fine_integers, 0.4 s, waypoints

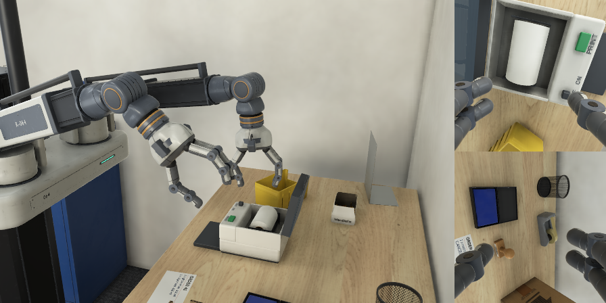R 667 -290 282, 71 0 -71, 71 0 71, 70, tips 0 -44 145, 12 43 147, -12 43 147. L 684 5 177, 13 0 -99, -98 -16 -13, 72, tips 0 45 146, 12 -44 147, -12 -44 147. Camera 937 -991 632, -30 89 -34, 95 32 0
66742,-29018,28245,17586,17618,7318,6952,0,-4409,14529,1152,4253,14660,-1151,4252,14660,68433,496,17701,-23242,19803,-1442,7207,0,4525,14554,1152,-4391,14689,-1151,-4392,14689

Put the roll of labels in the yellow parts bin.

66740,-29014,28250,17581,17619,7313,6937,0,-4409,14550,1152,4288,14661,-1152,4288,14661,69765,-2197,16291,-21505,21535,-1604,7244,0,4580,14589,1151,-4429,14690,-1151,-4429,14690
